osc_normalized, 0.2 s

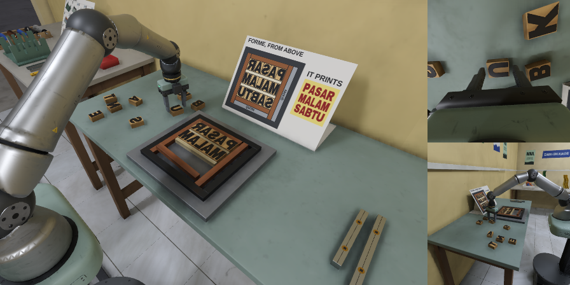R 647 233 33, 0 0 -100, 96 -27 0, 62. Base. Camera 112 -468 587, 56 51 -66, 67 -74 -1

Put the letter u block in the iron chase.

[-0.005, -0.002, -0.014, 0.000, 0.000, 0.000, -0.12, 0.000, 0.000, 0.000]
